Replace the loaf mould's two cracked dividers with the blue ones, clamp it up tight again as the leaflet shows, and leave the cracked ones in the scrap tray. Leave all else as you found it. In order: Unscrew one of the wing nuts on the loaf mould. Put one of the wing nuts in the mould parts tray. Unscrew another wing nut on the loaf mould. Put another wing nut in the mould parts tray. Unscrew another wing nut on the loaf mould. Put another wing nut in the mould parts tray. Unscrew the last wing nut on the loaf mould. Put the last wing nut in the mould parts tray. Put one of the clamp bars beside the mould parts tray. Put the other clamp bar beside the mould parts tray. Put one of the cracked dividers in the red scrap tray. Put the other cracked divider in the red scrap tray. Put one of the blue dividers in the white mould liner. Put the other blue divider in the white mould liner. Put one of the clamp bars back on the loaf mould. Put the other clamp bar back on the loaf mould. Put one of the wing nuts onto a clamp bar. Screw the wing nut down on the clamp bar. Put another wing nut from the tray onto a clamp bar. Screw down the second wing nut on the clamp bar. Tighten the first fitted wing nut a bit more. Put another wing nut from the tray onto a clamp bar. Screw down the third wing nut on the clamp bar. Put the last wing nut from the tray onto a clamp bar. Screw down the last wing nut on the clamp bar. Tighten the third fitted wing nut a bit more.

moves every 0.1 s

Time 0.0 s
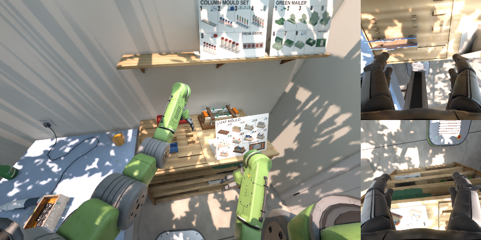C543 R573675308501600501400501494126t518426647i518574647m482574647r482426647e544635240 L497639380499600500600501505126t518574647i518426647m482426647r482574647e473600310

R499499499 L499499498
R501497502501501500500
R507490514503504499500
R518476532507509498500e511491526
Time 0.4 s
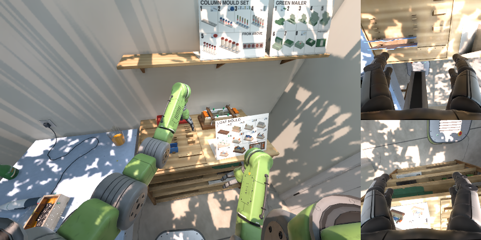C543 R575673312501600503400502498126t518426647i518574647m482574647r482426647e545635242 L497639380499600499600501505126t518574647i518426647m482426647r482574647e473600311

R528459550511515497500e517482539
R535444558515519496500e521474545 Le500501501
R538433558517520496500e522470544
R534431548517519497500e520468537
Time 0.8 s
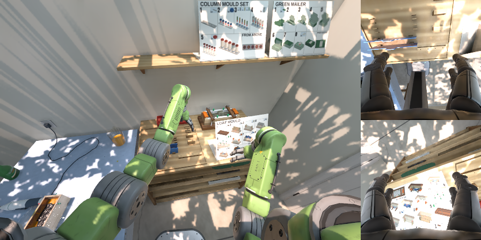C543 R590651336509597522403504524126t518426647i518574647m482574647r482426647e553628259 L497641380499600499600501505126t518574647i518426647m482426647r482574647e473602310

R527438535515516498500e516470527 Le500499501
R516458520510510499500
R506479507506505499500
R501492501
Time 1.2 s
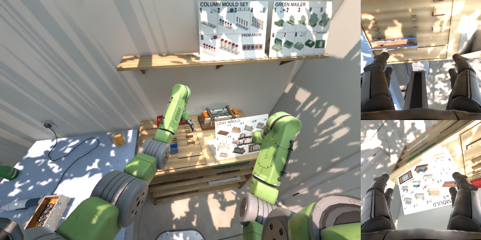C543 R596636344514594532407501537126t518426647i518574647m482574647r482426647e557619267 L497641380499600500600501505126t518574647i518426647m482426647r482574647e473602310

R499499499
hold
hold
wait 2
R498498497
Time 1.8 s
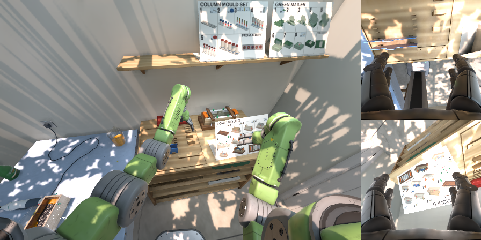C543 R596637344514594532407501537126t518426647i518574647m482574647r482426647e557619266 L497641380499600499600501505126t518574647i518426647m482426647r482574647e473602310

hold
hold
hold
B500499501
B500496506
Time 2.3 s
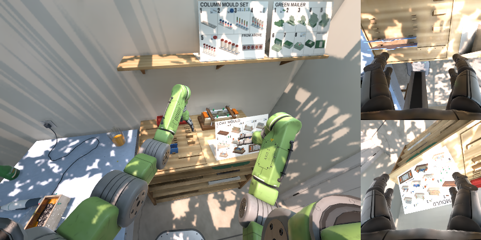C543 R596636344514594532407501537126t518426647i518574647m482574647r482426647e557619266 L497641380499600499600501505126t518574647i518426647m482426647r482574647e473602310

B499492513
B499486522
B499481529
B499476537
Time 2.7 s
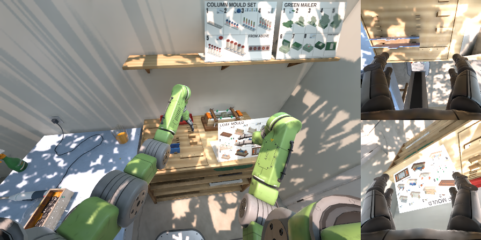C543 R596636344514594532407501537126t518426647i518574647m482574647r482426647e558619266 L497641380499600499600501505126t518574647i518426647m482426647r482574647e474602310

B499471545
B499467552
B499463558
B499459564
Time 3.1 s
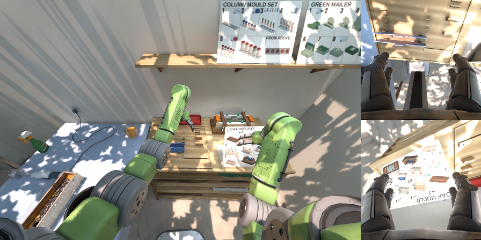C543 R596636344514594532407501537126t518426647i518574647m482574647r482426647e557619266 L497641380499600499600501505126t518574647i518426647m482426647r482574647e473602310

B499455570
B499452574
B499450578
B499448581
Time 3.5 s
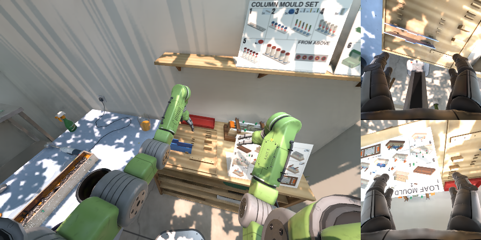C543 R596636344514594532407501537126t518426647i518574647m482574647r482426647e558619267 L497641380499600499600501505126t518574647i518426647m482426647r482574647e473602311

B499447584
B500445585
B500444586
B500444587
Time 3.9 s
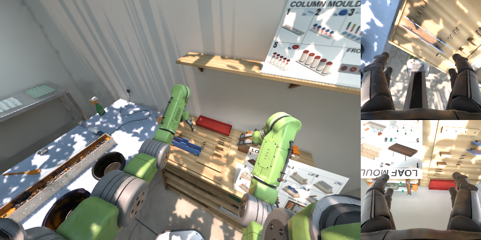C543 R596636344514594532407501537126t518426647i518574647m482574647r482426647e558619267 L497641380499600499600501505126t518574647i518426647m482426647r482574647e473602311

B500445586
B500446585
B499447583
B499449580
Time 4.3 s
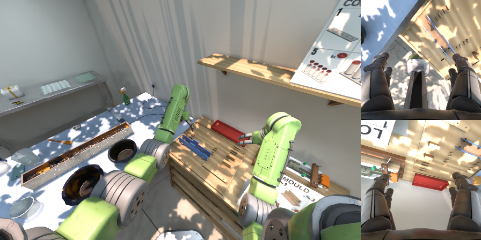C543 R596636344514594532407501537126t518426647i518574647m482574647r482426647e557619267 L496641380499600499600501505126t518574647i518426647m482426647r482574647e472602311

B499451576
B499455571
B499458565
B499461560
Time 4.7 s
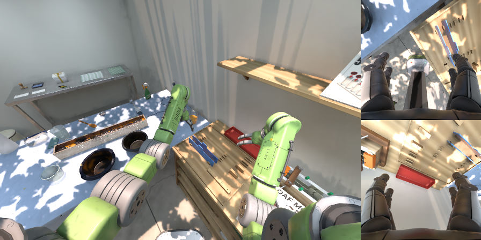C543 R595636344514594532407501537126t518426647i518574647m482574647r482426647e557619267 L496641380499600499600501505126t518574647i518426647m482426647r482574647e472602311

B499465554
B499470548
B499474541
B499479533
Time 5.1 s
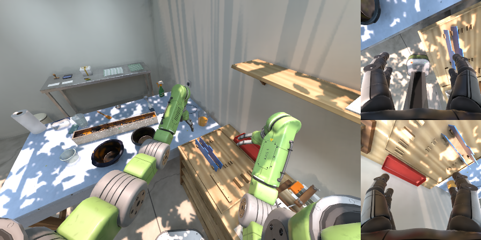C543 R595636344514594532407501537126t518426647i518574647m482574647r482426647e556619266 L496641380499600499600501505126t518574647i518426647m482426647r482574647e472602310

B499484525
B499489517
B499494509
hold
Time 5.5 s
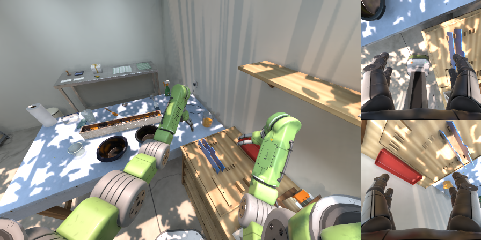C543 R595636344514594532407501537126t518426647i518574647m482574647r482426647e556619266 L496641380499600499600501505126t518574647i518426647m482426647r482574647e472602310

hold
hold
hold
hold
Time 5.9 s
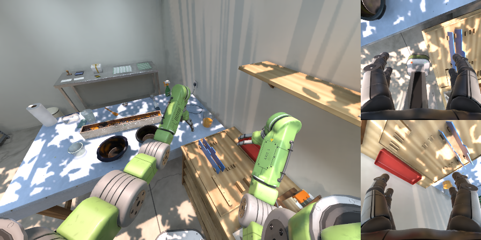C543 R596636344514594532407501537126t518426647i518574647m482574647r482426647e558619266 L497641380499600499600501506126t518574647i518426647m482426647r482574647e473602310

Le500503502
R501501497500504500500
R503504495499508501500
R505506493499512502500
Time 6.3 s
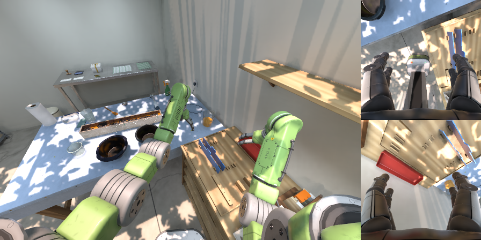C543 R597635343515594531409501542126t518426647i518574647m482574647r482426647e557618266 L497639380499600500600501505126t518574647i518426647m482426647r482574647e473601311

R506510491499516502500
R508510490498518502500
R509510489498518502500
R510510490498518503500
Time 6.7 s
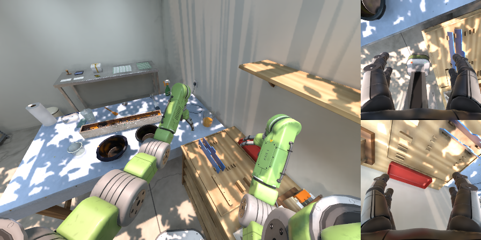C543 R600640339518595524422499563126t518426647i518574647m482574647r482426647e558620266 L497639380499600499600501505126t518574647i518426647m482426647r482574647e473601311

R510510490498518503500
R510509490498518502500
R509510489498517502500
R509509489498517502500
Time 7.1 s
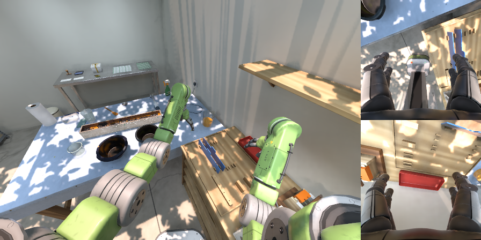C543 R605645335520597517441498581126t518426647i518574647m482574647r482426647e559622266 L497639380499600499600501505126t518574647i518426647m482426647r482574647e473601311

R510508488498518502500
R511507489498518502500
R511507489498518502500
R512506489498518502500
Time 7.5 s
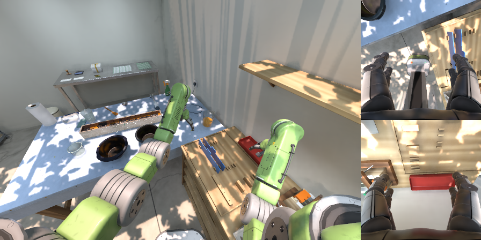C543 R610648331520598509464499593126t518426647i518574647m482574647r482426647e560622267 L497639380499600499600501505126t518574647i518426647m482426647r482574647e473601311

R512505488499518502500e506495502
R511505488499517503500
R511504487499517503500
R511504487500518502500e506496500
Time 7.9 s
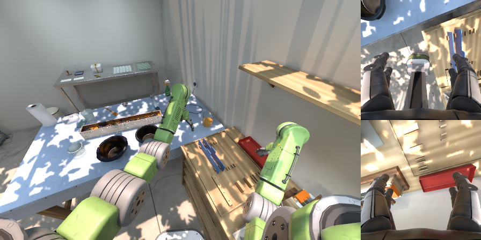C543 R615652326517599502489500599126t518426647i518574647m482574647r482426647e563621267 L497640380499600499600501505126t518574647i518426647m482426647r482574647e473602310

R513503487501518501500
R513503487501518502500
R512503487501518502500
R513503487501518502500e506497499
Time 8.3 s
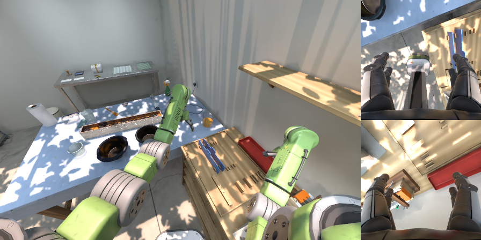C543 R620654321514599499516499599126t518426647i518574647m482574647r482426647e565622267 L497641380499600499600501505126t518574647i518426647m482426647r482574647e473602310

R513503487502517502500 Le500502502
R514503486502518502500e508497499
R514504485501518502500
R514501486501518502500
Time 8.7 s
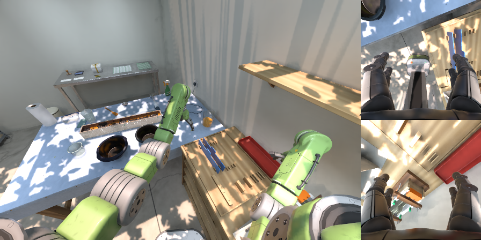C543 R625655316511599498538498593126t518426647i518574647m482574647r482426647e568619266 L497640380499600499600501505126t518574647i518426647m482426647r482574647e473601311

R514503485501518502500e508498499
R515502485502517501500
R515502485502518502500
R515502486501518502500
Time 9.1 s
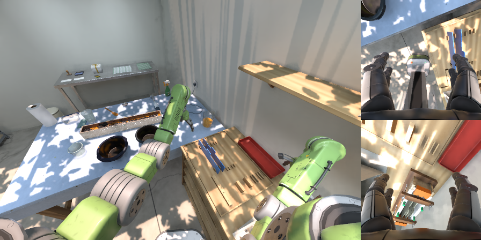C543 R632658311507600498560498580126t518426647i518574647m482574647r482426647e572620265 L497641380499600499600501505126t518574647i518426647m482426647r482574647e473602310

R516500486501518502500e511496500
R516500485501518502500 Le500501502
R515500484501517502500e511496498
R515500484501517502500
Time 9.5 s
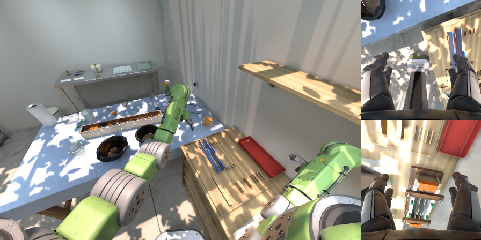C543 R639658304502600498581500559126t518426647i518574647m482574647r482426647e577618264 L496640380499600499600501505126t518574647i518426647m482426647r482574647e472602311

R516499485502517501500
R513500486501514501500
R509499489501510501500
R504499494500506500500
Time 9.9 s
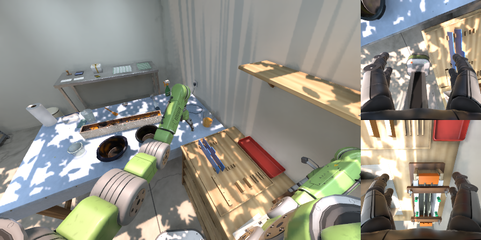C543 R645658299499600499591501541126t518426647i518574647m482574647r482426647e581618263 L496640380499600499600501505126t518574647i518426647m482426647r482574647e472602311

hold
hold
hold
R498501494t500503500i500497500m500497500r500503500
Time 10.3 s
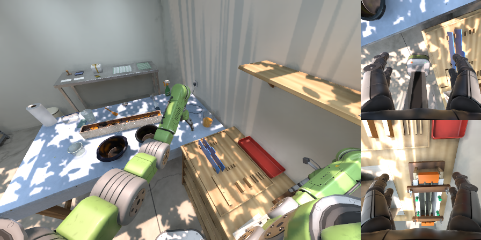C543 R645658299500600499592501539126t518426647i518574647m482574647r482426647e581618263 L496640380499600499600501505126t518574647i518426647m482426647r482574647e472602311

R498504488t500508500i500492500m500492500r500508500
R497507481501499500500t500512500i500488500m500488500r500512500e493502491
R497509476t500511500i500489500m500489500r500511500
R496510474t500508500i500489500m500489500r500511500
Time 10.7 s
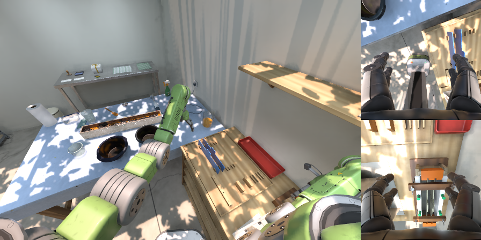C543 R645662292500600500592500540108t518438647i518562647m482562647r482438647e578620259 L496641380499600499600501505126t518574647i518426647m482426647r482574647e472602310

R496511474t500506500i500489500m500489500r500511500
R497510474t500505500i500489500m500489500r500511500
R497510475500499500500t500505500i500489500m500489500r500511500
R497509480t500507500i500489500m500489500r500511500
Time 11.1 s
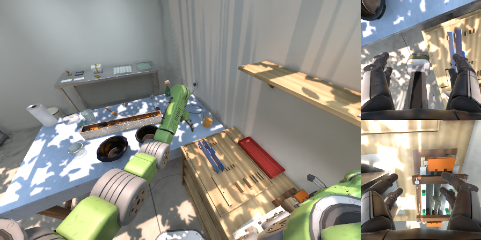C543 R644666282500600500592500540088t518445647i518549647m482549647r482451647e575624255 L496641380499600499600501505126t518574647i518426647m482426647r482574647e472602311

R498507485t500508500i500489500m500489500r500511500
R498503491t500509500i500489500m500489500r500511500
Rt500509500i500488500m500488500r500512500
Rt500509500i500488500m500488500r500512500
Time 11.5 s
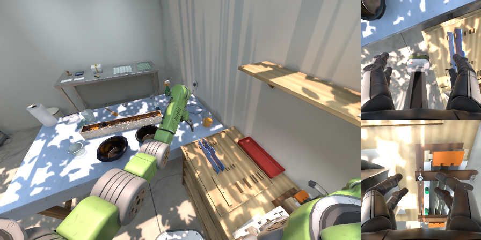C543 R643669278500600500591500540065t518455647i518536647m482536647r482464647e573625253 L496641380499600499600501505126t518574647i518426647m482426647r482574647e472602311

Rt500508500i500488500m500488500r500512500
Rt500511500i500494500m500494500r500506500
Rt500512500i500495500m500495500r500505500e500491501
Rt500512500e499484500 Le500501501
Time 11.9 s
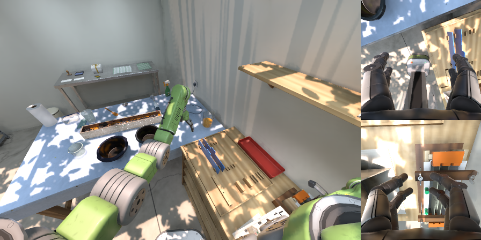C543 R643669278500600500591500541042t518468647i518526647m482526647r482474647e573625253 L496642380499600499600501505126t518574647i518426647m482426647r482574647e472602310

R499499498500500500500t500507498i500487496m500486496r500514496e498481500 Le501503501
Rt500502500i500499500m500499500r500501500e497479500
R499498499t500502500i500501500m500501500r500499500e498478500
Re499478500 Le500498501
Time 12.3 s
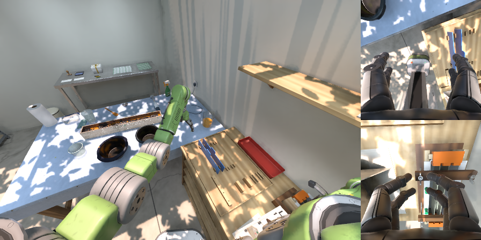C543 R644669278500600500591501541031t518475647i518522646m482521646r482479646e572617253 L497642380499600500600501505126t518574647i518426647m482426647r482574647e472603310

Re499481500
hold
hold
hold
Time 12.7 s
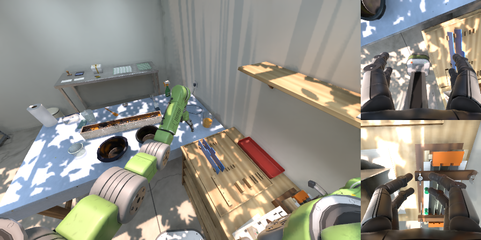C543 R644669278499600500591501541031t518476647i518524646m482523646r482477646e571612253 L496642380499600499600501505126t518574647i518426647m482426647r482574647e472603310

hold
hold
R498501499
R498503499
R498505499
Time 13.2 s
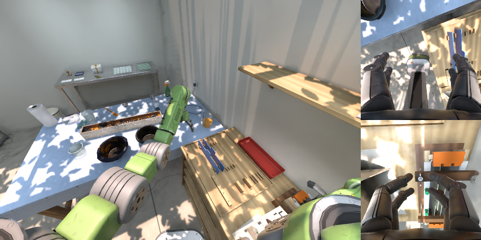C543 R643670278500600500591501541031t518476647i518524646m482524646r482476646e571612252 L496642380499600499600501505126t518574647i518426647m482426647r482574647e472603310

R498505499e501508501
R498505500
R498505500
R498504500
